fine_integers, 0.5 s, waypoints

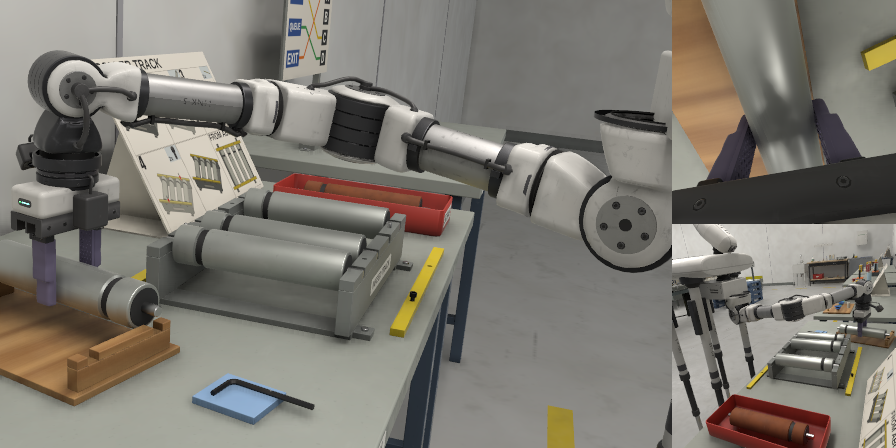R 837 166 51, 1 -1 -100, -23 -97 0, 49. Base. Camera 353 880 377, 24 -93 -27, -96 -27 9
83749,16587,5103,31145,-3649,99,4930,0,0,0

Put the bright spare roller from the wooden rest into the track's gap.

82075,13634,13219,30393,-7919,144,3938,-1,-5,-1
